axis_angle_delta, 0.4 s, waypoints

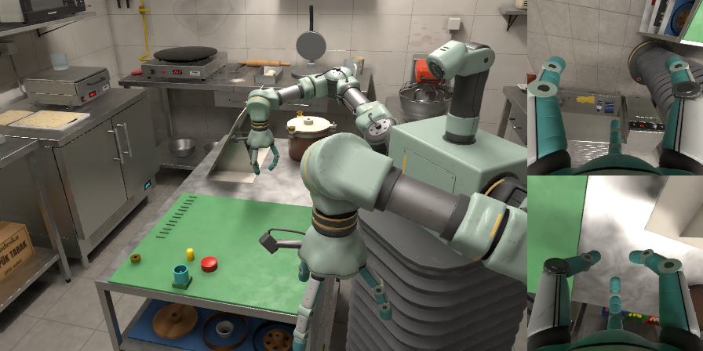R 247 -630 100, 0 0 -100, -74 -67 0, 48, tips 0 -32 146, 27 16 147, -28 16 147. L 490 236 303, 0 0 -100, 0 -100 0, 142, tips 0 82 147, 71 -41 147, -71 -41 147. Base. Camera 753 643 779, -33 -82 -46, -92 39 -3

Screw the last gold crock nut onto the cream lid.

right position: -0.1 -0.1 0.0; rotation: -0.02 -0.02 -1.00 0.1; gripper: 4.8; thumb: 0.0 0.0 0.0; index: -0.1 0.0 0.0; middle: 0.1 -0.1 0.0
left position: -0.1 -0.2 0.1; rotation: 0.86 -0.50 -0.05 0.1
base: 0.8 0.8 3.9
